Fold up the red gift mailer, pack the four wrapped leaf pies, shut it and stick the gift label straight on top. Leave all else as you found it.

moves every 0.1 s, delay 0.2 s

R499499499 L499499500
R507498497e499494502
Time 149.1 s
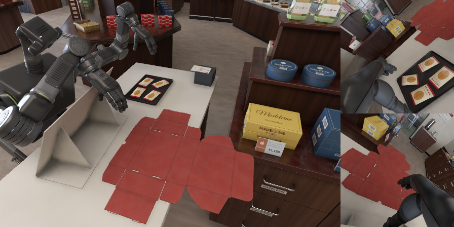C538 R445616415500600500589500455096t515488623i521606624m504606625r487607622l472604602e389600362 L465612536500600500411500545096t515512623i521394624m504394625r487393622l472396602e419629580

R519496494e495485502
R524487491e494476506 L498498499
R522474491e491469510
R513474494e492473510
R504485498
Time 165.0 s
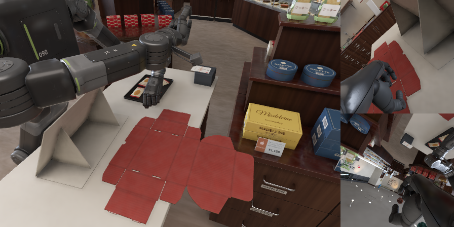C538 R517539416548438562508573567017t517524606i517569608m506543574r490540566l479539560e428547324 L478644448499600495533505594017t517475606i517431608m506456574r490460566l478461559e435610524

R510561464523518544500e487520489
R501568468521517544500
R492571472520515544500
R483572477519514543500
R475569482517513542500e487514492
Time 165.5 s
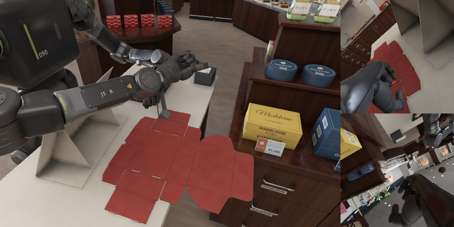C538 R527571395597482516491534594017t517524606i517569608m506543574r490540566l479539560e422558318 L478644448499600495533505594017t517475606i517431608m506456574r490460566l478461559e435610524

R468565487516512540500e487515493
R462560492515510539500e489511494
R458554495514509537500e489510494
R455547499512508535500e489510495
R455539501511507532500e489509495
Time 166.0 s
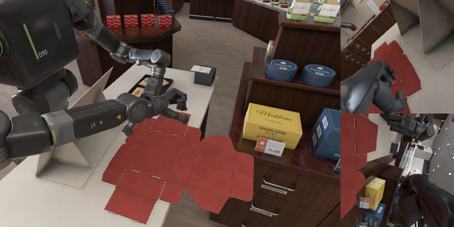C538 R513610385585553499503497600017t517524606i517569608m506543574r490540566l479539560e415565314 L478644448499600495533505594017t517475606i517431608m506456574r490460566l478461559e435610524

R456531504511506530500e491507496
R457526505510504527500e491507496
R461520505508503524500
R465515505507503521500
R470511505506503518500
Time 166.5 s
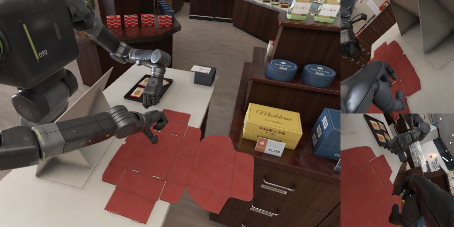C538 R488632387542590508521482596017t517524606i517569608m506543574r490540566l479539560e409570311 L478644448499600495533505594017t517475606i517431608m506456574r490460566l478461559e435610524

R475508504505502515500
R481504503504501511500
R487502503503501508500
R493501502
R497500501
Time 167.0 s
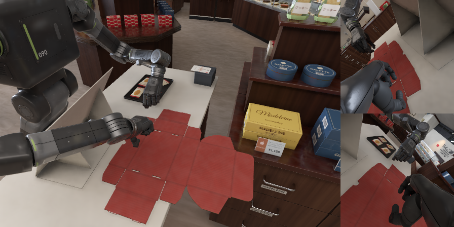C538 R472639390512598518532479593017t517524606i517569608m506543574r490540566l479539560e405573310 L478644448499600495533505594017t517475606i517431608m506456574r490460566l478461559e435610524

R498499500500500500500
hold
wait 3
R500499500
R501499501
Re503497501
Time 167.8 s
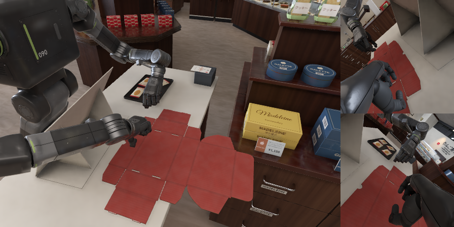C538 R471639390510598519532479592017t517524606i517569608m506543574r490540566l479539560e405573310 L478644448499600495533505594017t517475606i517431608m506456574r490460566l478461559e435610524

hold
hold
hold
Li504508503
Li504513494
Li503513493
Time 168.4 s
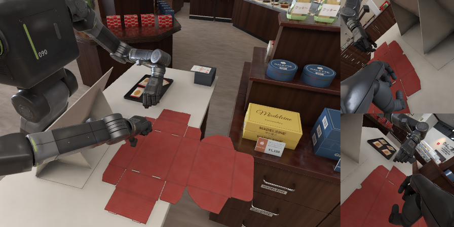C538 R471639391510598518532479592017t517524606i517569608m506543574r490540566l479539560e406572310 L478644448499600495533505594017t517475606i517431608m506456574r490460566l478461559e435610524

Li501512492
Li500511491
Li499510490
Li499509490
Li499507489
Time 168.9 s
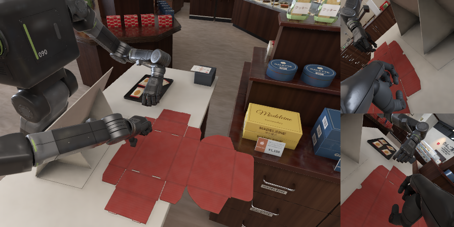C538 R471639391510598518532479592017t517524606i517569608m506543574r490540566l479539560e406572310 L478644448499600495533505594007t517475606i522450599m506456574r490460566l478461559e435610524

Li499506489
Li500506490
Li500506492
hold
Ri503494502
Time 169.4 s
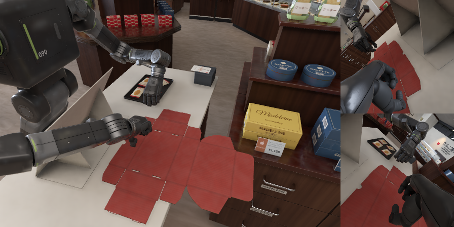C538 R471639391510598518532479592017t517524606i517569608m506543574r490540566l479539560e405572310 L478644448499600495533505594001t517475606i520462581m506456574r490460566l478461559e435610524

Ri504490498
Ri503487493
Ri502488492
Ri501489491
Ri500490491
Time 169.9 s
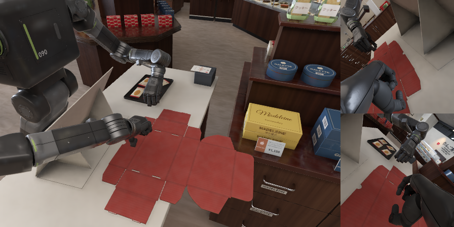C538 R471639391510598518532479592012t517524606i521559605m506543574r490540566l479539560e405572310 L478644448499600495533505594000t517475606i520466576m506456574r490460566l478461559e435610524

Ri498491490
Ri498492490
Ri499493489
Ri500494490
Ri500494492
